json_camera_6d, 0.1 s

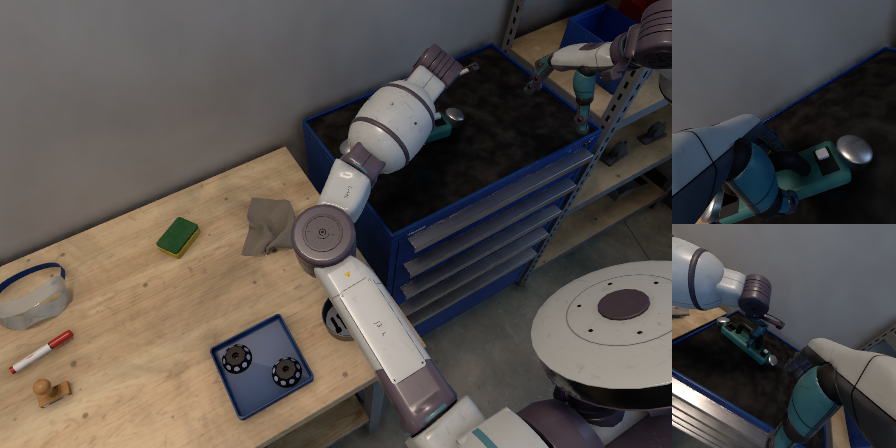R 454 -244 1011, 3 57 82, -49 -70 51, 119, tips 21 -13 152, 30 130 154, 6 130 155. L 203 -263 1274, 14 63 76, 48 63 -61, 48, tips 21 -24 153, 30 -92 155, 6 -93 154. Camera 1032, -3 -57 -82
{"right": {"position": [0.454, -0.244, 1.011], "rotation": [-0.870, 0.419, -0.259, -0.492, -0.704, 0.513], "gripper": 0.119, "thumb": [0.021, -0.013, 0.152], "index": [0.030, 0.130, 0.154], "middle": [0.006, 0.130, 0.155]}, "left": {"position": [0.203, -0.263, 1.274], "rotation": [0.866, -0.450, 0.216, 0.479, 0.629, -0.611], "gripper": 0.048, "thumb": [0.021, -0.024, 0.153], "index": [0.030, -0.092, 0.155], "middle": [0.006, -0.093, 0.154]}}

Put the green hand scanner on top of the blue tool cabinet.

{"right": {"position": [0.454, -0.244, 1.012], "rotation": [-0.870, 0.419, -0.259, -0.492, -0.703, 0.513], "gripper": 0.119, "thumb": [0.021, -0.013, 0.152], "index": [0.030, 0.130, 0.154], "middle": [0.006, 0.130, 0.155]}, "left": {"position": [0.203, -0.271, 1.263], "rotation": [0.866, -0.451, 0.215, 0.479, 0.625, -0.616], "gripper": 0.048, "thumb": [0.021, -0.024, 0.153], "index": [0.030, -0.091, 0.155], "middle": [0.006, -0.094, 0.155]}}
